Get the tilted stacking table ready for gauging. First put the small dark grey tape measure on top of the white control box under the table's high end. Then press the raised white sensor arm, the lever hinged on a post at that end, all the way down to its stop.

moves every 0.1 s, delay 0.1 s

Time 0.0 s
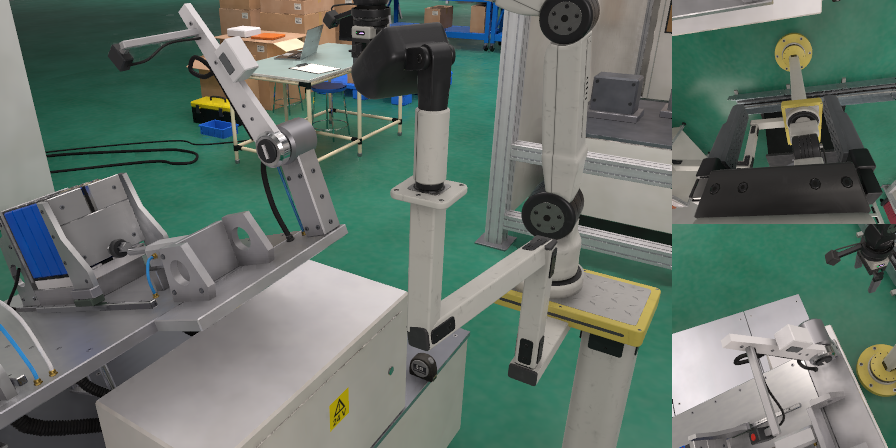C525 R515563538499600501557500582068

hold
R502503502
R504508504
R509518509
R514530515
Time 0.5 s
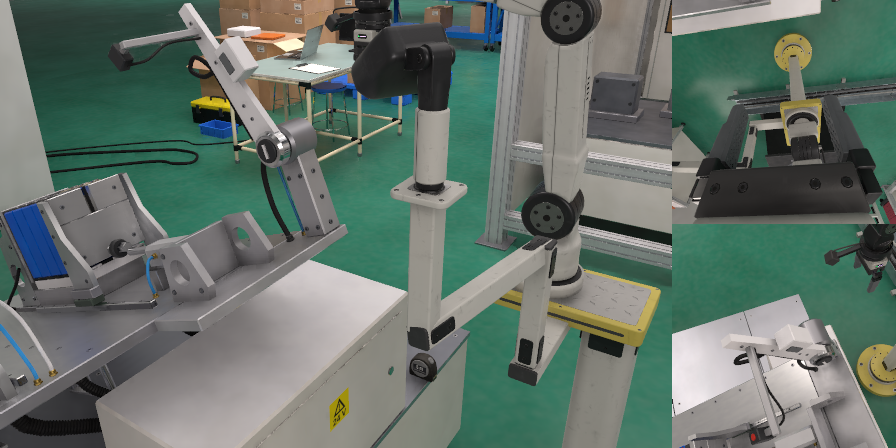C525 R518569541499600501557500582068

R517539518
R519544520
R521546522
R522545522
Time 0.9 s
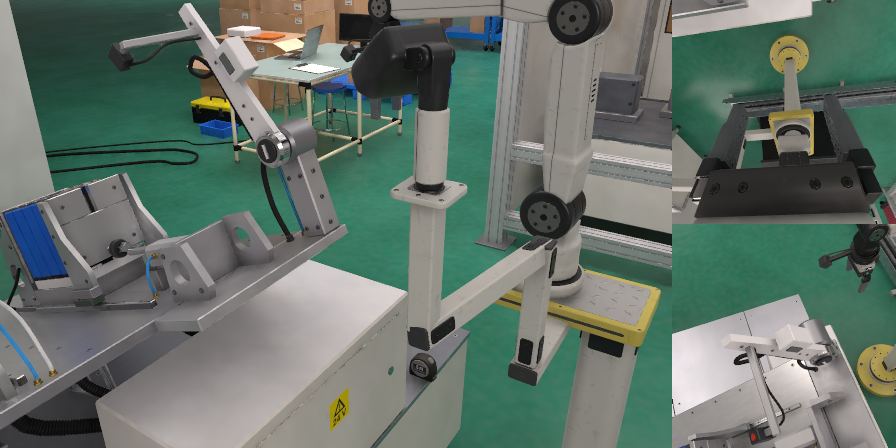C525 R526586548498600501557500582068

R522545522
R521546521
R521546520500499500500
R521545520
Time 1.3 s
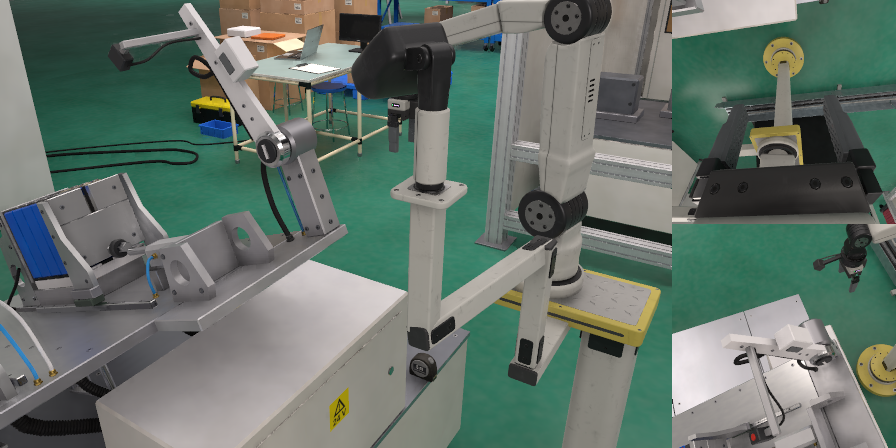C525 R535606557498600500557501582068

R521545521
R522545521
R521546521
R520547519
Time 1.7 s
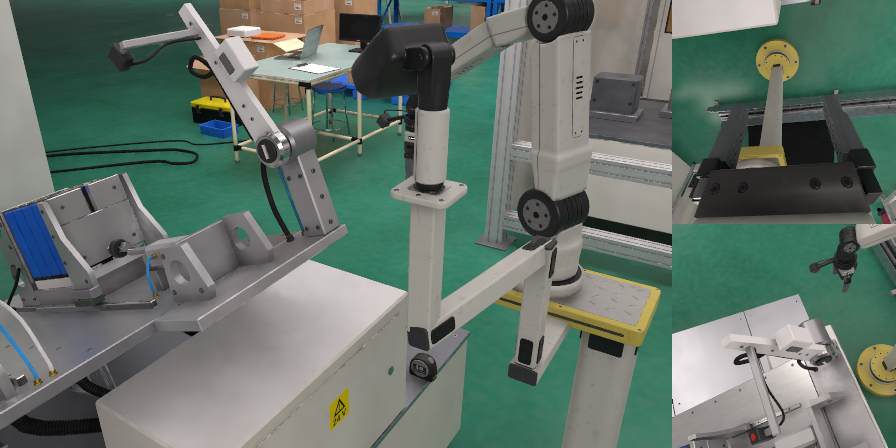C525 R545625566498600500556501583068

R519548518
R518549518
R516549517
R515550515
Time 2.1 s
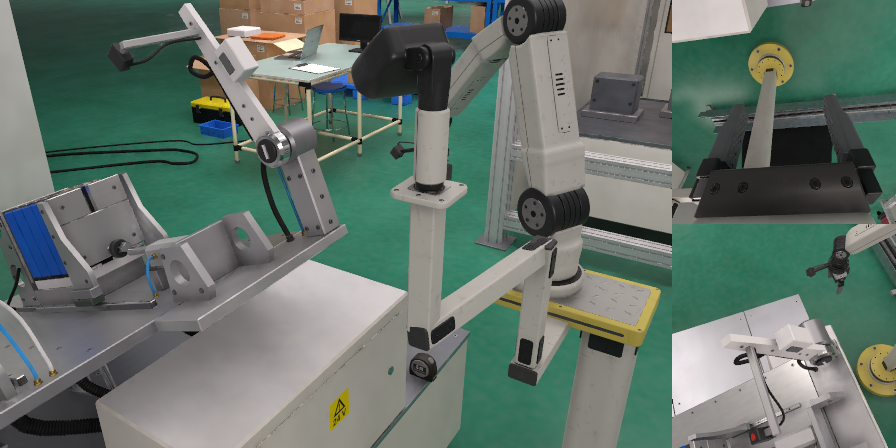C525 R553649574498600500556501583068

R514551514
R513551513
R511552512
R509552512
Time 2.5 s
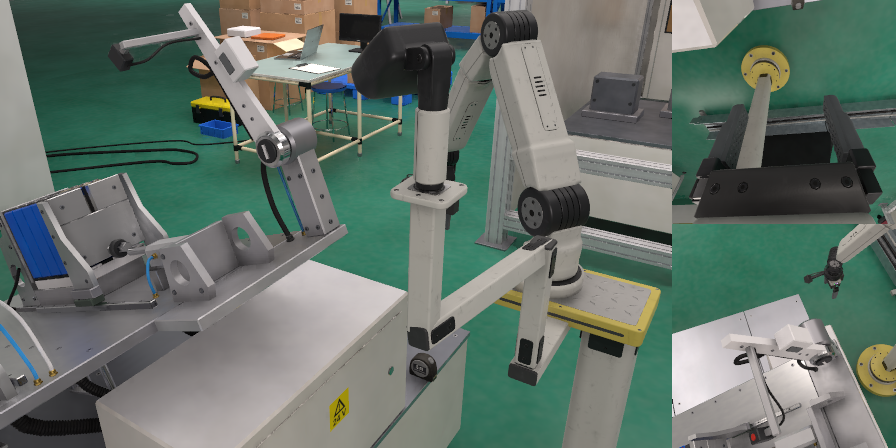C525 R558669579498600500556501583068

R508552510
R508553508
R508554507
R507554508
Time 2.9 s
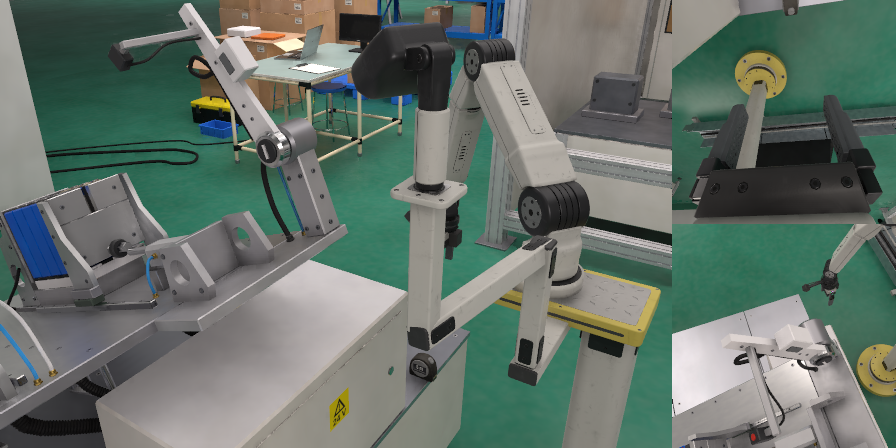C525 R562692582498600500556501583068

R505555508501499500500
R503556506
R502555504
R502554502
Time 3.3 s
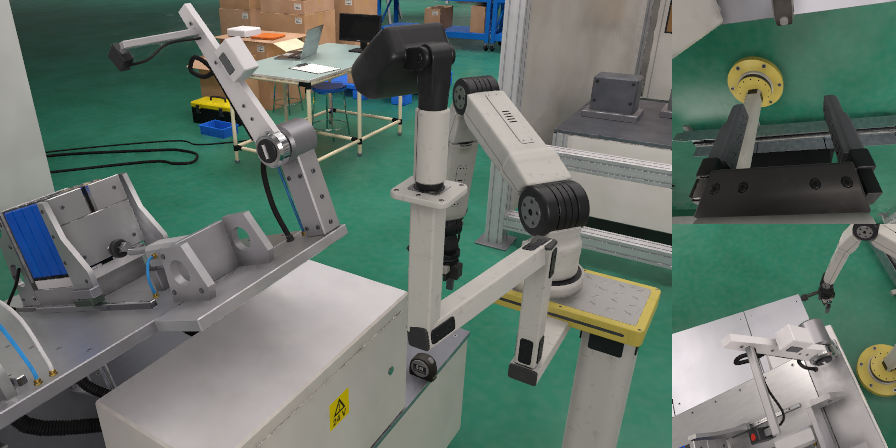C525 R564716585498600501556500583068

R501553501
R500554500
R499552500
R499548501500500500500
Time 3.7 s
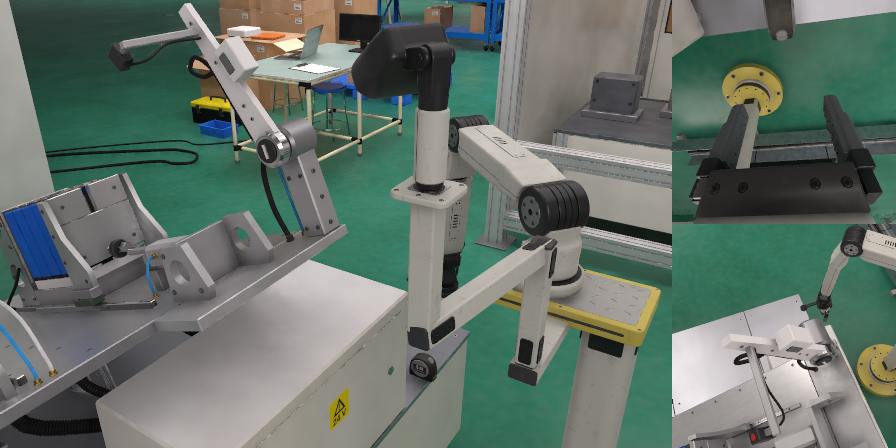C525 R564739585498600501556500583068

R500537501
R500524500
R500512500
R499505500
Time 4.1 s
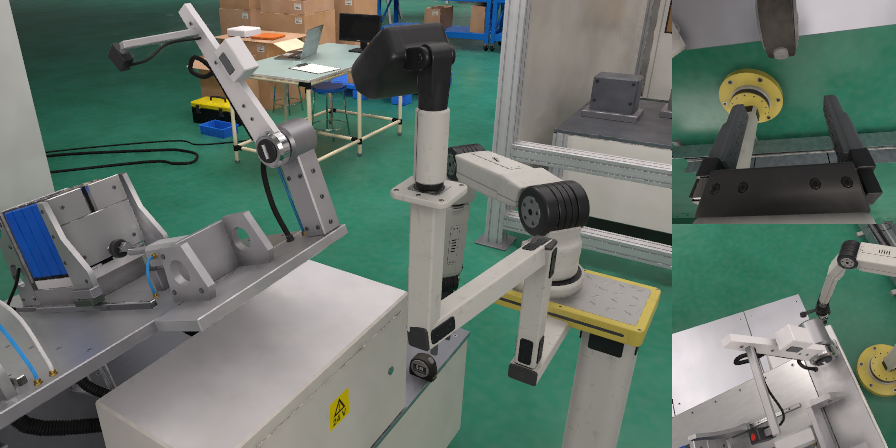C525 R564751585498600501556500583068

hold
hold
hold
R497503502
R493509505
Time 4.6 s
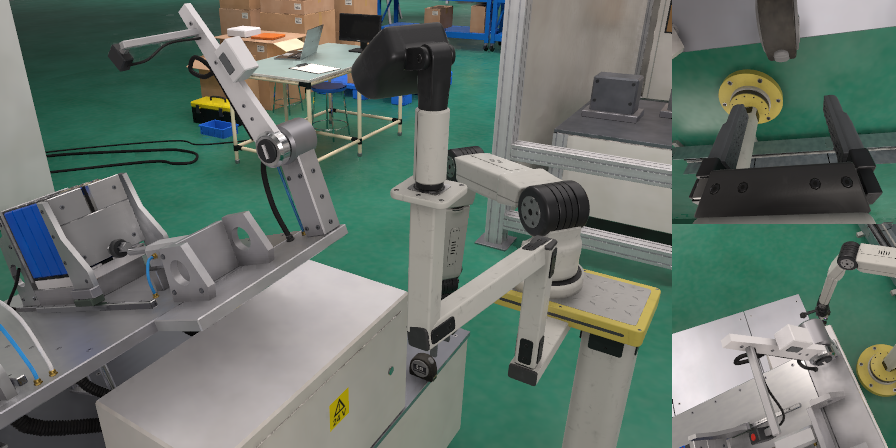C525 R563752586498600501556500583068

R487519509
R483528511500501500500
R484531511
R488530508
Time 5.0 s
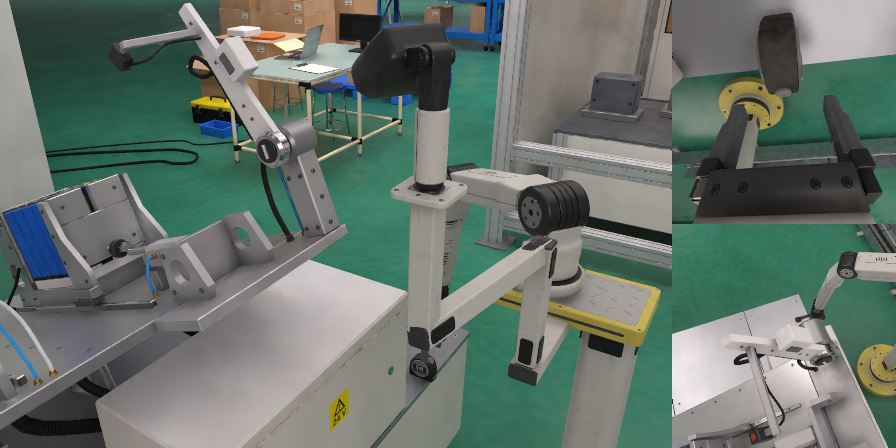C525 R557763590499600501556500583068

R492529506
R494528505
R497522503
R499515501
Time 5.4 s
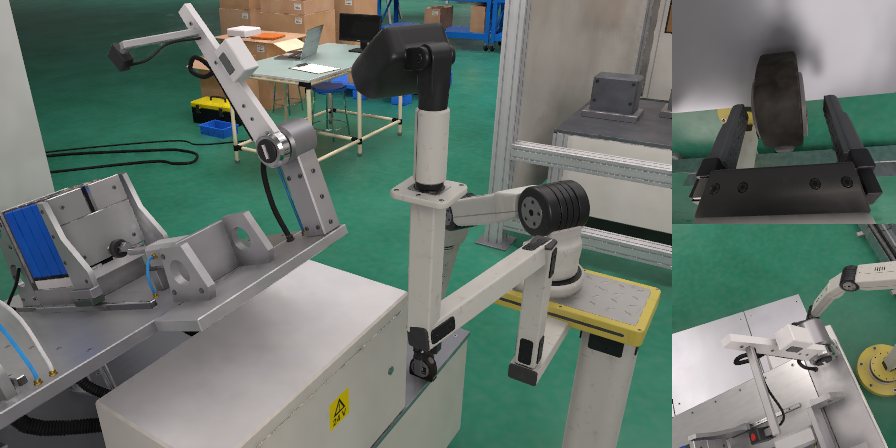C525 R555775592499600501556500583068

R499508501
hold
hold
R500500500500500500460
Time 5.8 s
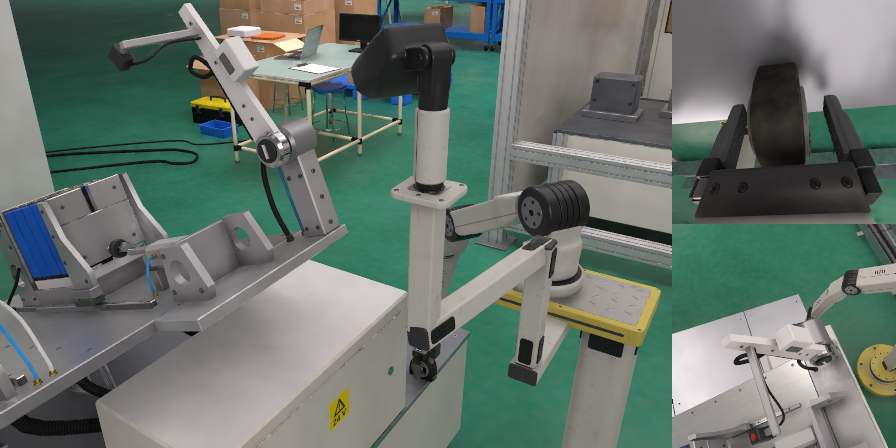C525 R554776593498600501556500583068

R500500500500500500460
R500500500500500500460
R500500500500500500464
hold
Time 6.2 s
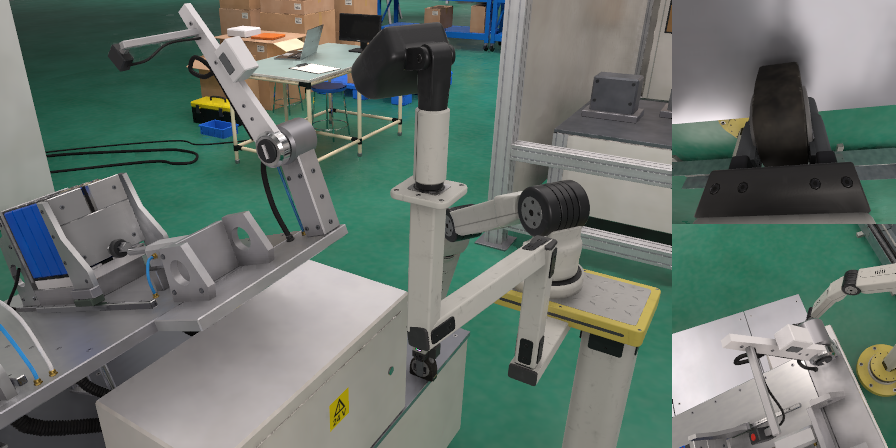C525 R554776593499600501556500583032

hold
R500499500
R500494500
R499486501
R498474502
R497463503
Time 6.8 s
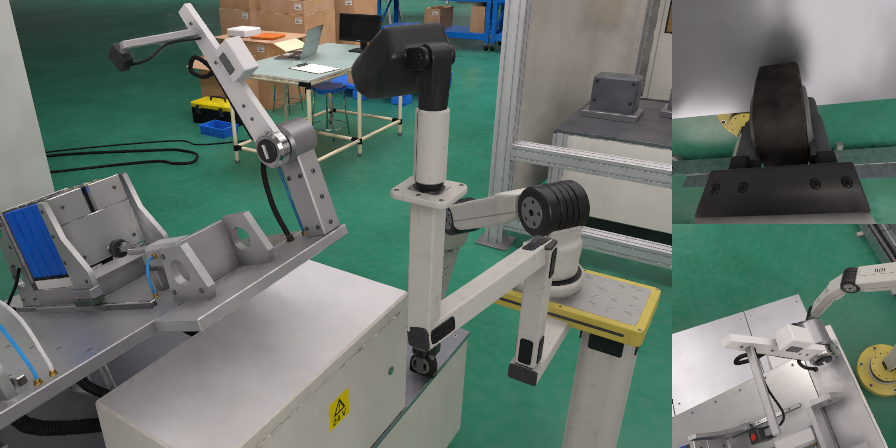C525 R554770593498600501556500583032

R497458502
R497459500
R498470500
R500482500
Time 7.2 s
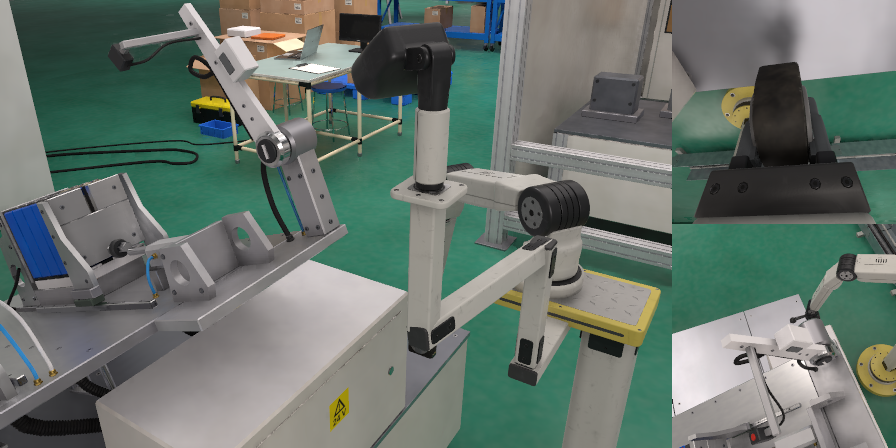C525 R553754593498600501556500583032

hold
R500497500
hold
hold
R499493500
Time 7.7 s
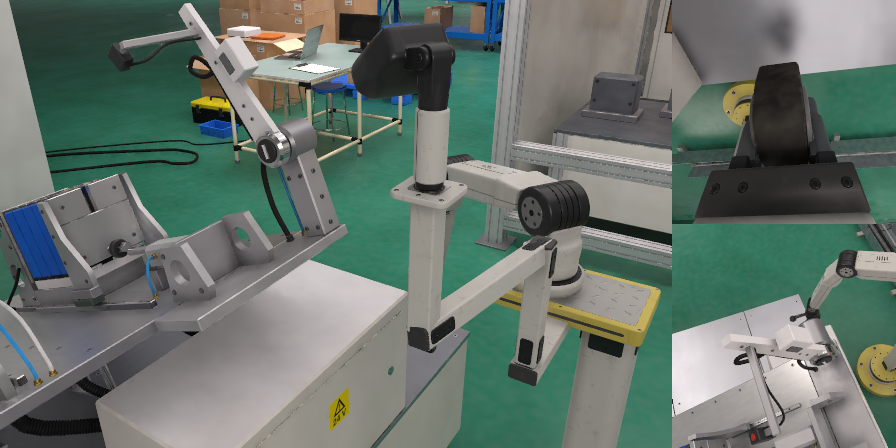C525 R553752593498600501556500583032

R499485500
R499472500
R500462499
R500453499
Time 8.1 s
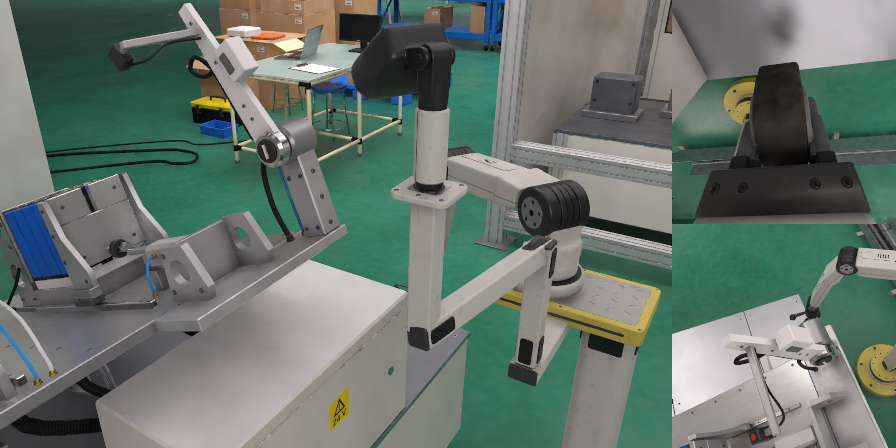C525 R553742593498600501556500583032

R499448500
R498446501
R499447501
R499447500
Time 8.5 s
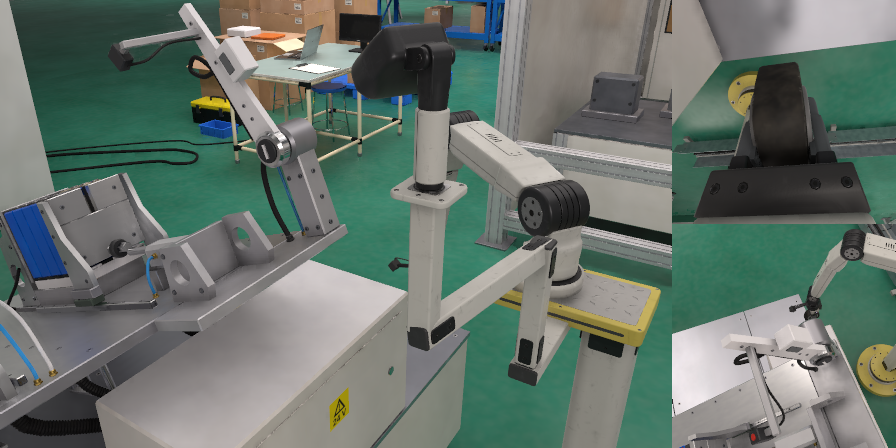C525 R552722593498600501556500583032

R499446500
R498446499
R496448497
R492450493
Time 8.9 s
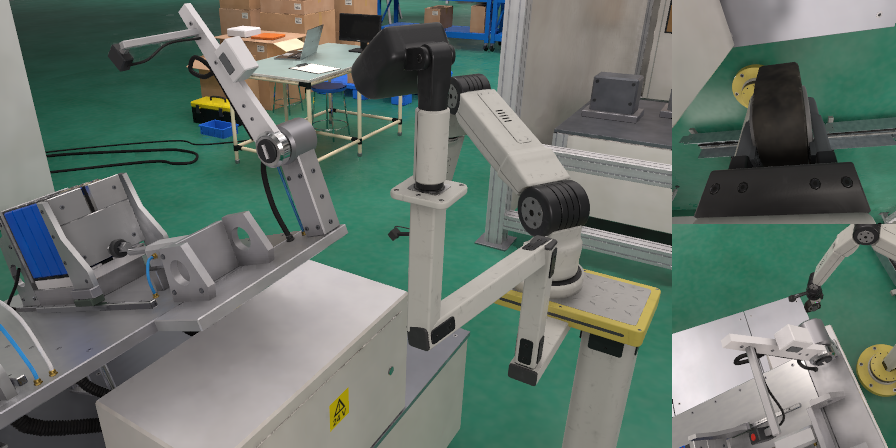C525 R552699593498600501556500583032

R487452487
R480459479
R473468472
R469480466
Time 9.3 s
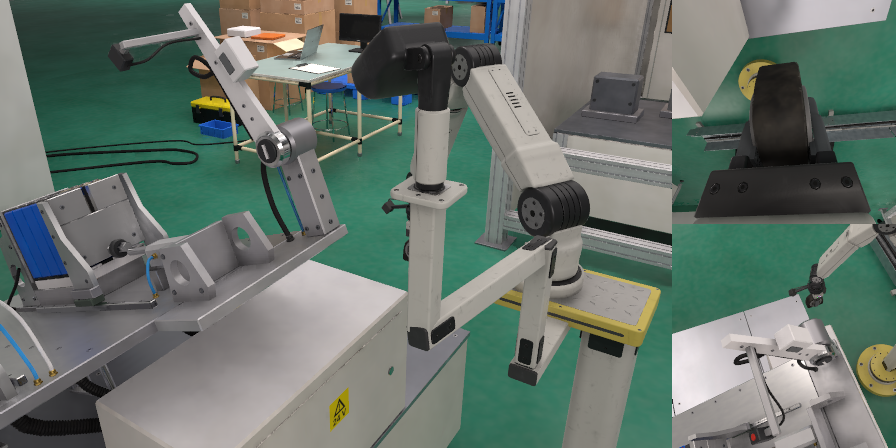C525 R543679584499600501556500583032

R466490462
R464497461
R462501463
R464503463
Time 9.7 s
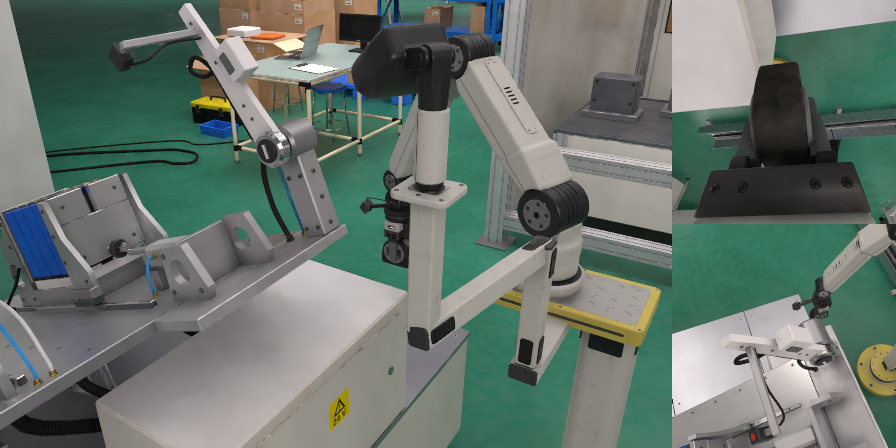C525 R529676570499600501556500583032

R467505465
R475510473
R483515483
R491519492
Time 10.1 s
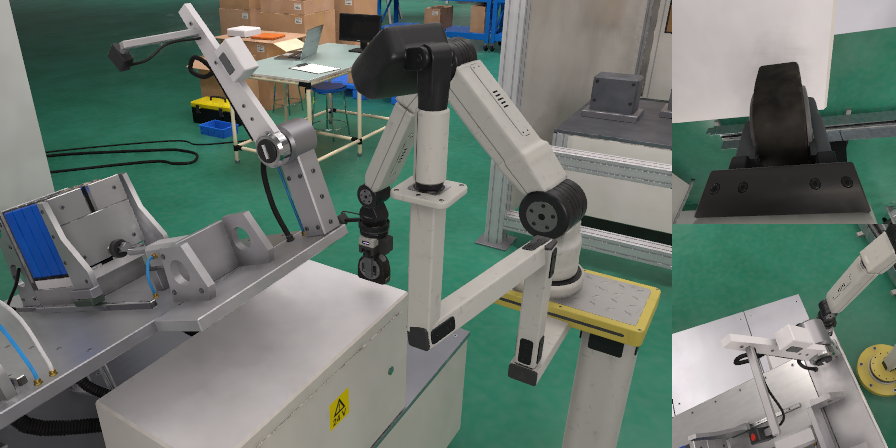C525 R516680558499600501556500583032

R497520497
R500516500
R500511500
R500505500
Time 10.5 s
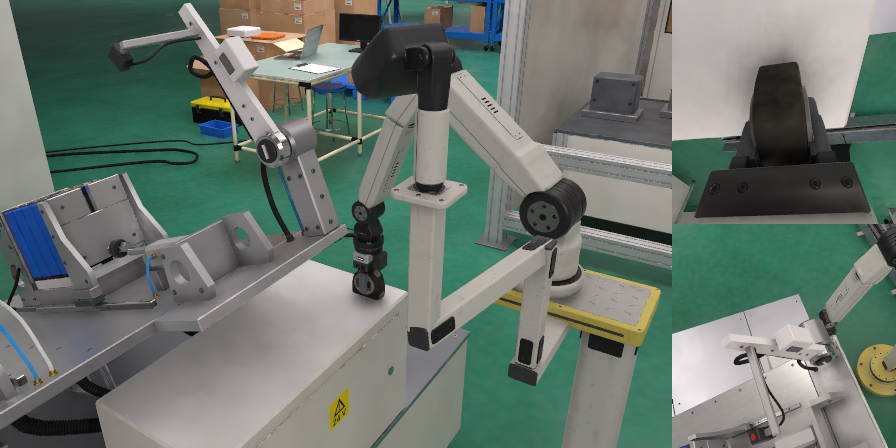C525 R515688556499600501556500583032

hold
hold
R500501500500500500536
hold
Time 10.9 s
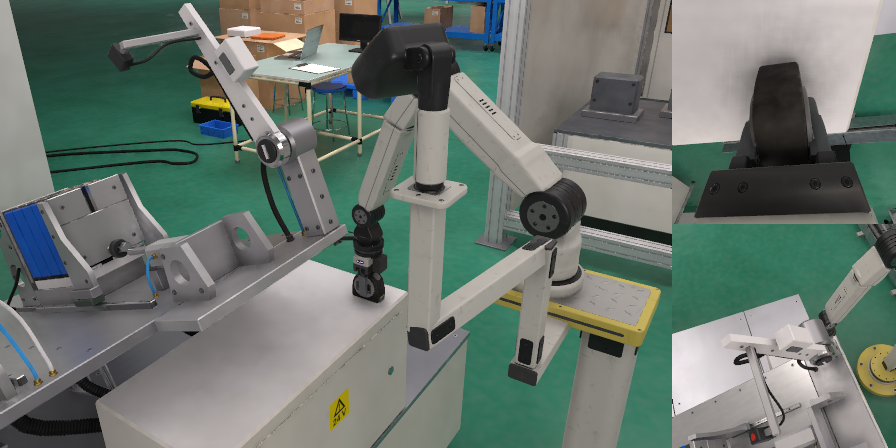C525 R515688556499600501556500583035

hold
hold
hold
hold
R501497500
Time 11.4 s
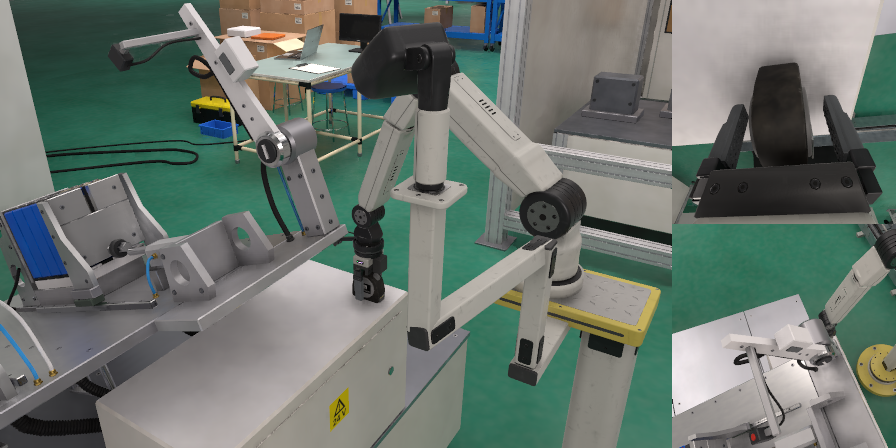C525 R515688556499600501556500583068

R501491500
R503480500
R505466500
R505455499501497500500
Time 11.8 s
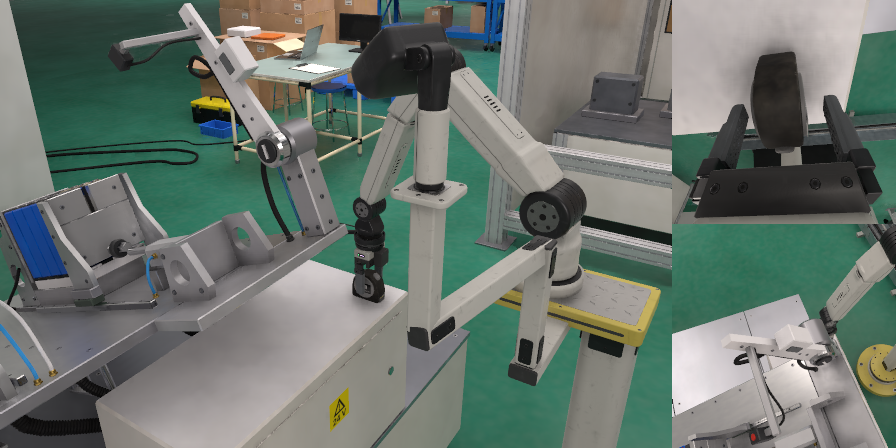C525 R516680556498600501556500583068

R504449499503494501500
R503448499506490502500
R502449499508487502500
R501451499508484502500
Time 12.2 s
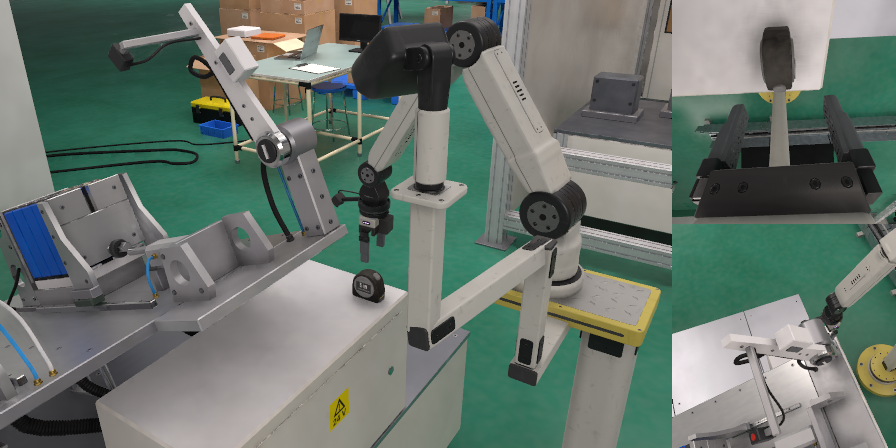C525 R517657556496600509545494589068

R501453499509484502500
R502454499509484502460
R502454499509484503460
R502453500509484503460
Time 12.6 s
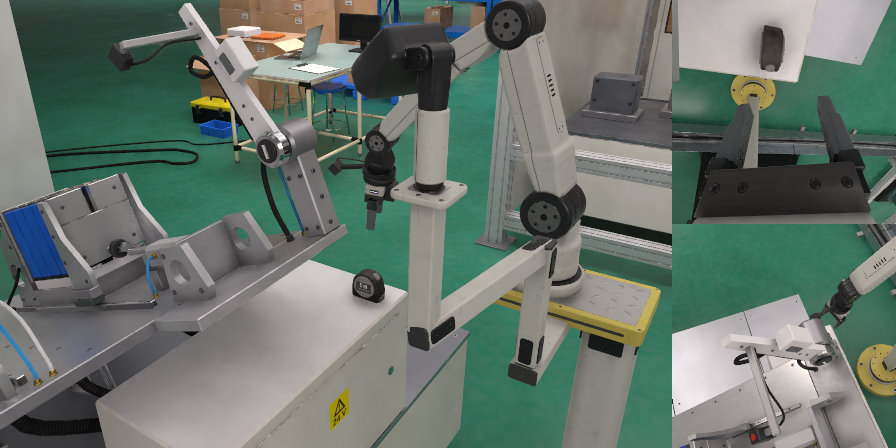C525 R517637555489597520522483596036

R501452500509484502464
R499452500509484502500
R498453499509484503500
R496454498509484503500
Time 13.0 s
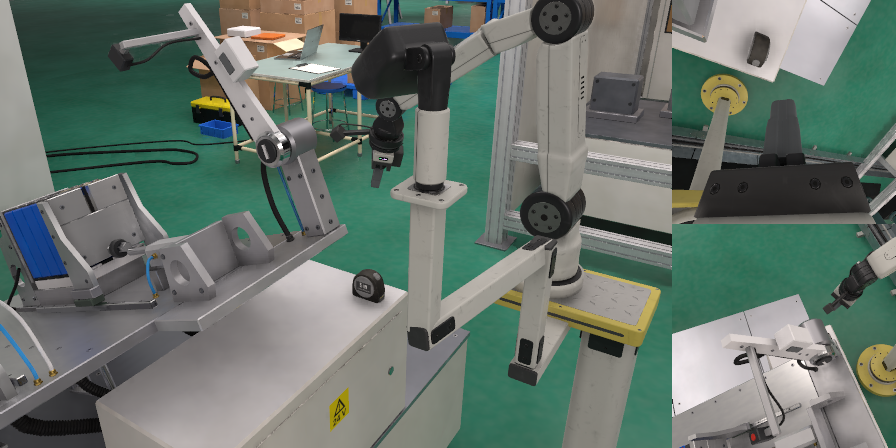C525 R517613555478593530497468595000

R493454496509484503500
R490454495509484503500
R488456495509484502500
R485458495509484502500
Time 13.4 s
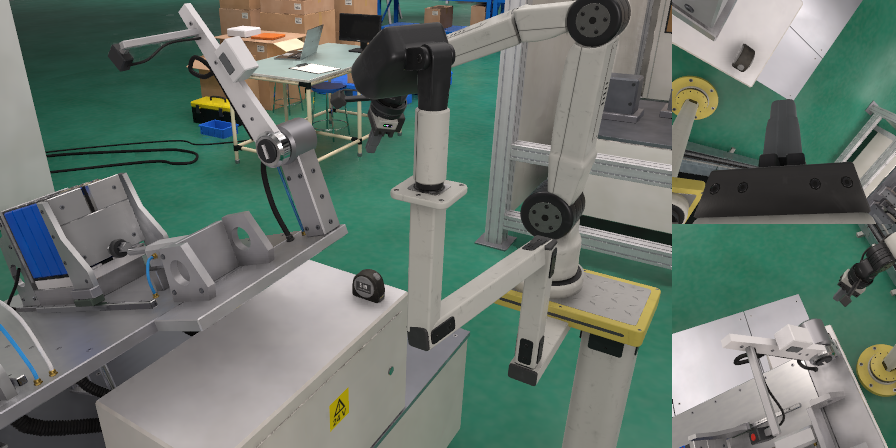C525 R513596553468588536479457588000

R480459495508484503500
R477459494508484503500
R474459491509484503500
R471461490509484503500
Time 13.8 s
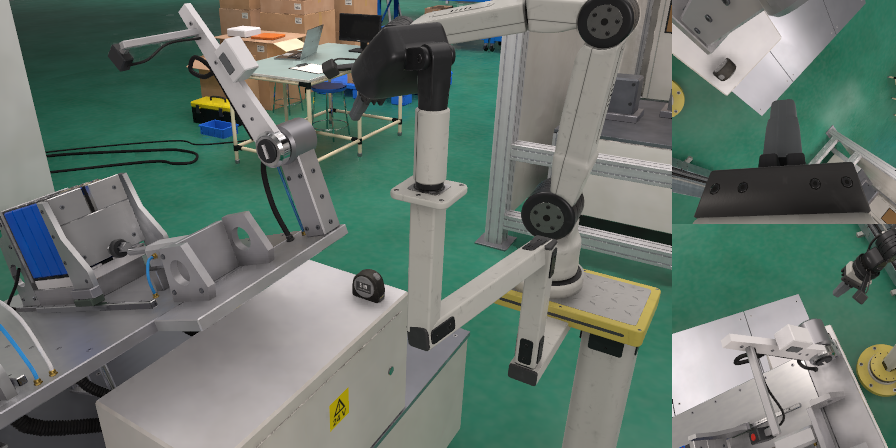C525 R503578550456582538461445574000

R467462491509484503500
R463463490509484503500
R459464488509484503500
R456466486509485503500
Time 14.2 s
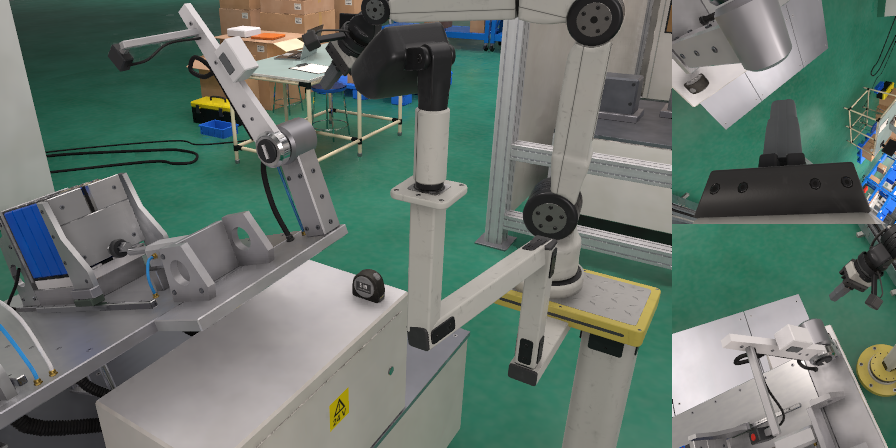C525 R484560545443574536446434552000

R455468485508485503500
R456471486507486503500
R459475488507487503500
R467481491506490502500
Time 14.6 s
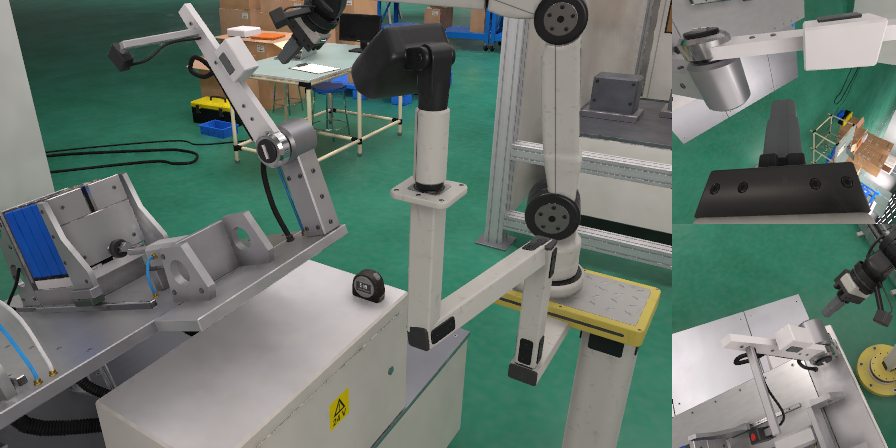C525 R467549540435569532440428535000

R478487494504493501500
R488493497502496501500
hold
R499499499
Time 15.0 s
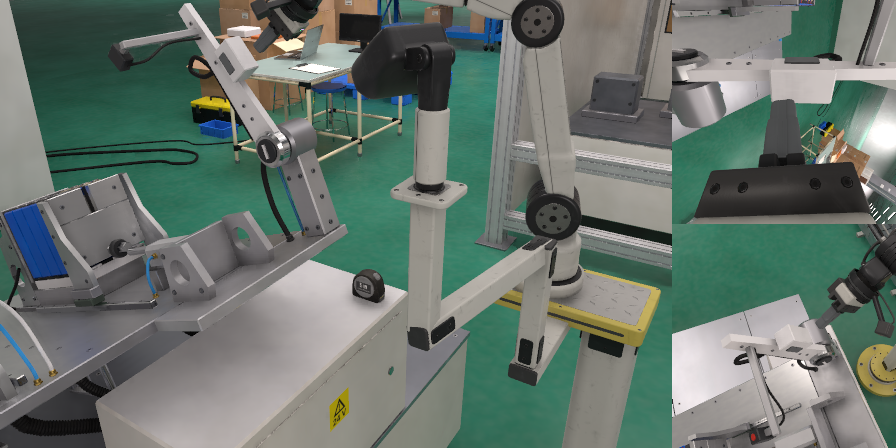C525 R461545539432567530439426528000

hold
hold
R497504503
R492508506
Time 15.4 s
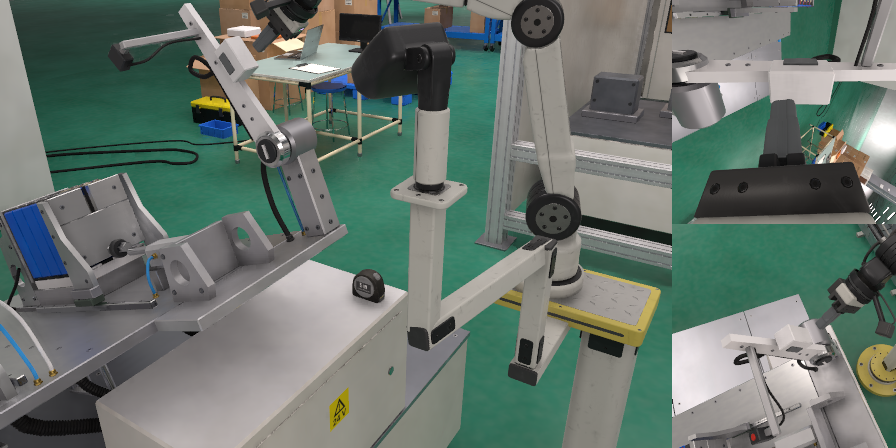C525 R460546539432567530439426528000

R487512508
R484514510
R480513513
R477511515
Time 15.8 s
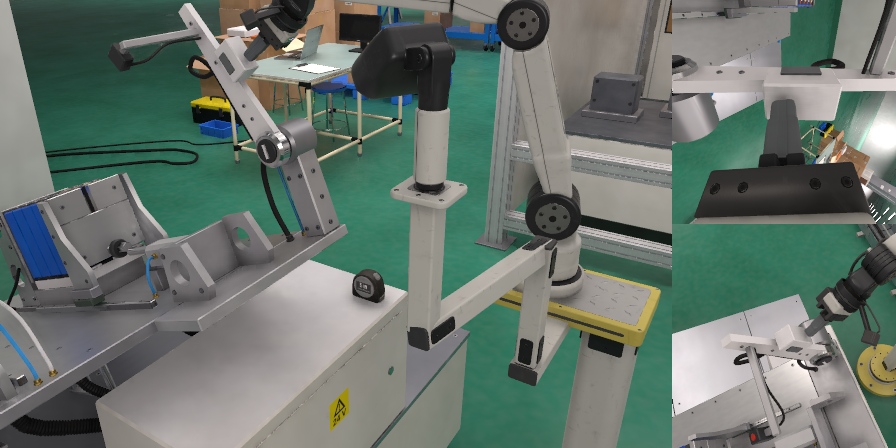C525 R454551543432567530439426528000

R472514519
R469519521
R468524521
R469527520
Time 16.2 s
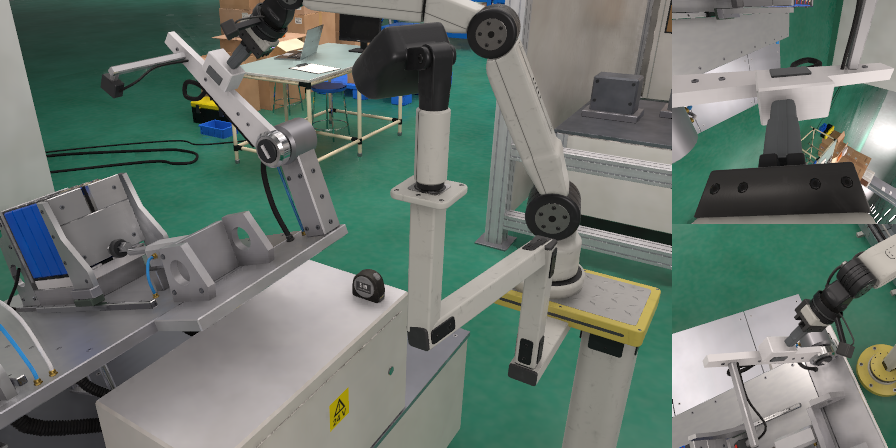C525 R444557550433568530439426528000

R471529519
R473532517
R475535516
R478537514
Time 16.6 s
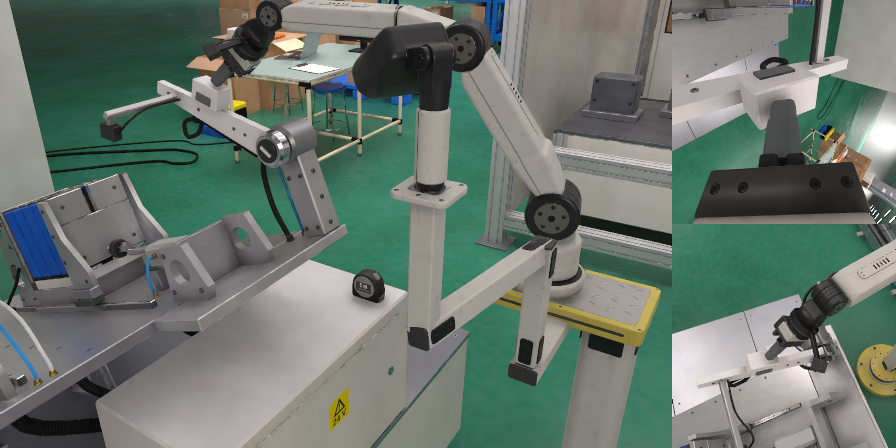C525 R434567557432567530439426528000

R482537511
R486534509
R490529507
R493523505
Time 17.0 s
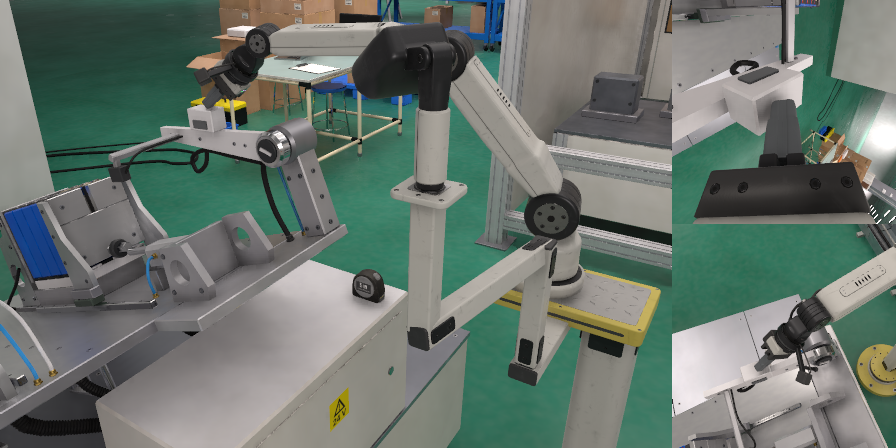C525 R429578560432567530439426528000

R496519503
R497515503
hold
hold
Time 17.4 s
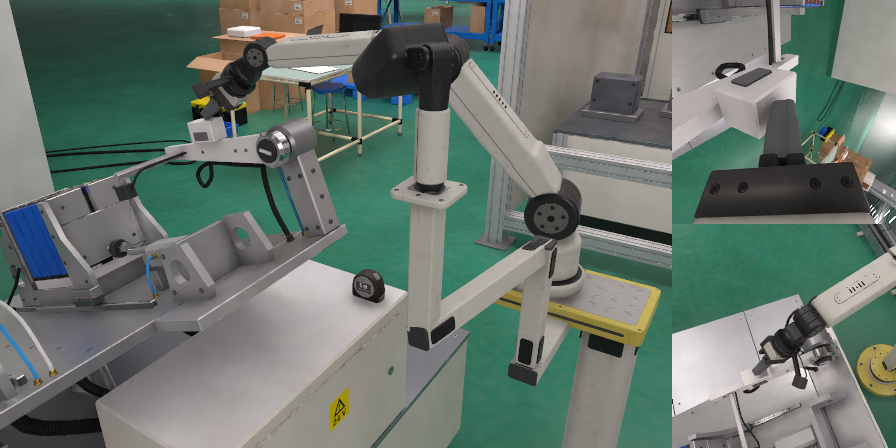C525 R428582561432566530440425528000

R500507501
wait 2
R501502501
R502496500
R506484498
R511472494
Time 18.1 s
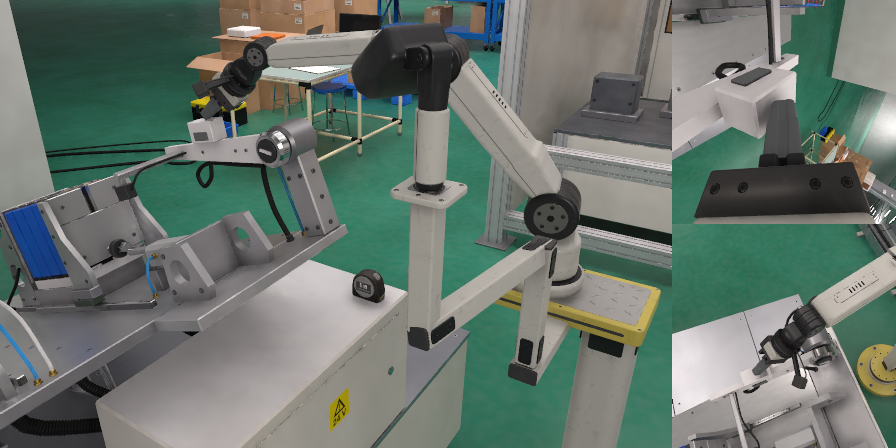C525 R429581561432567530439426528000

R519465490
R526465487500500500540
R532467487500500500540
R534471487500500500540
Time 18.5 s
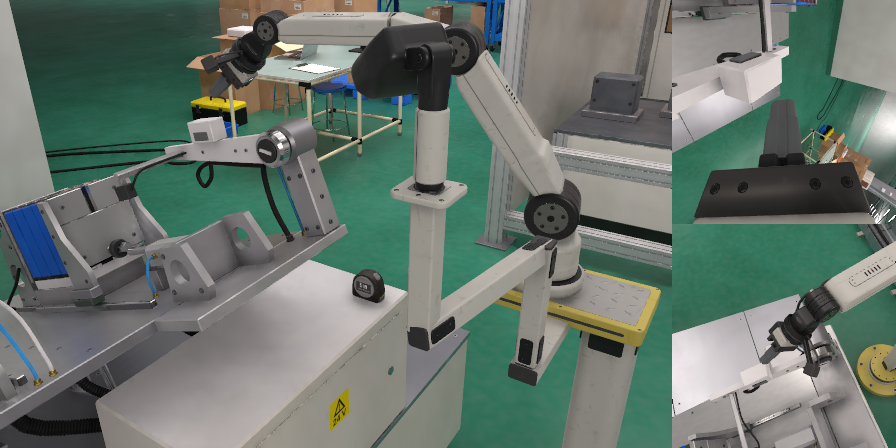C525 R438567556432567530439426528017

R531475488500500500540
R525480489
R518486492
R511491494
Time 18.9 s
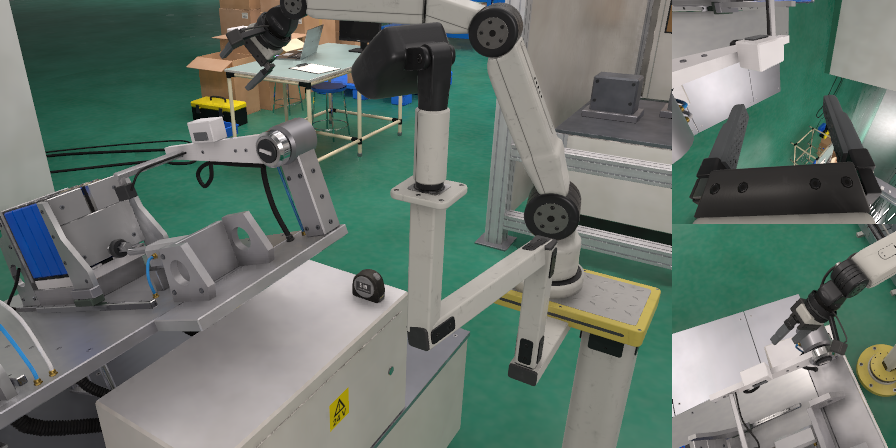C525 R450557551432567530439426528068

R505496497
hold
hold
hold
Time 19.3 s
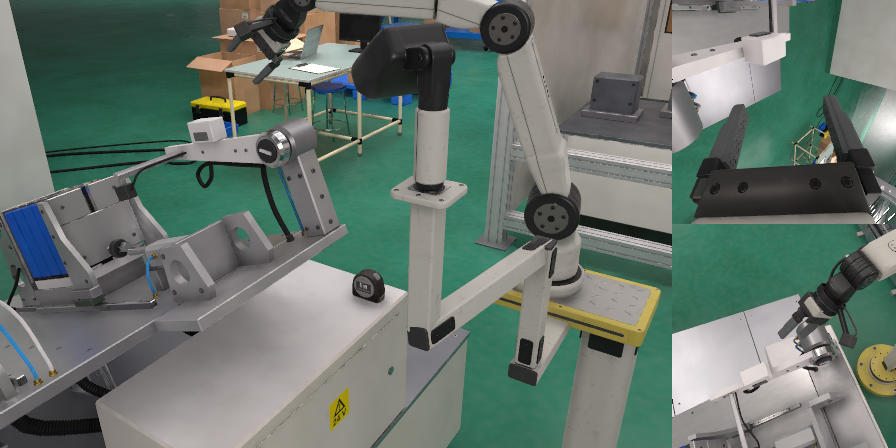C525 R452555550432567530439426528068

hold
hold
hold
hold
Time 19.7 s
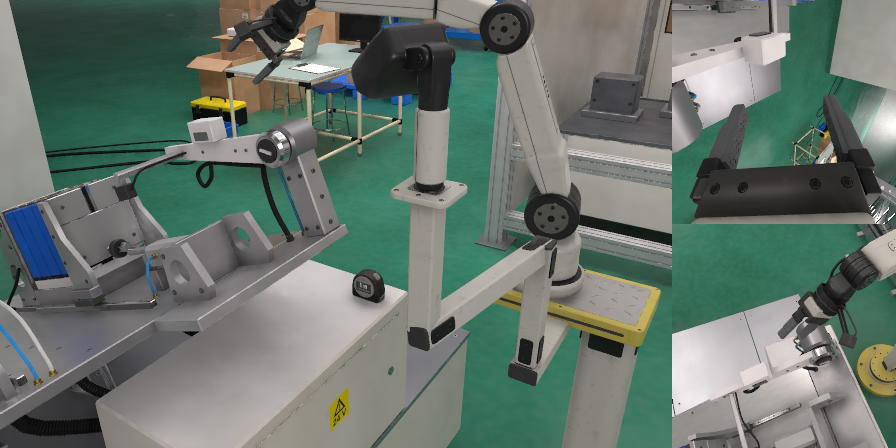C525 R452555550432567530439426528068

hold
hold
hold
hold
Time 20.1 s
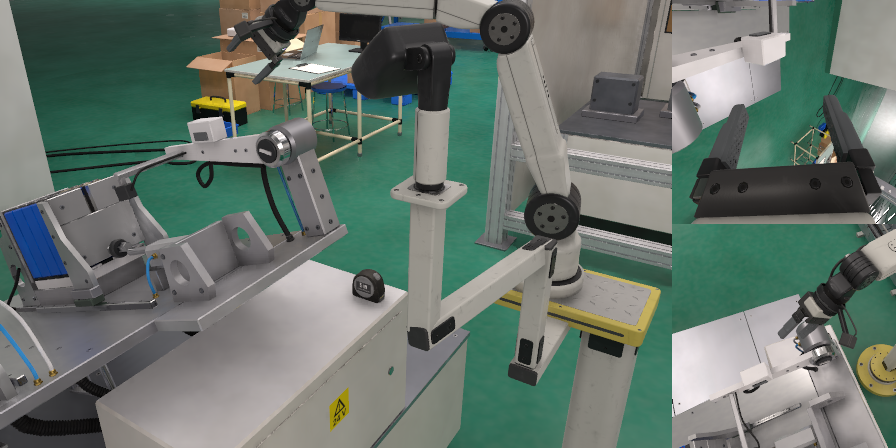C525 R452555550432567530439426528068

done
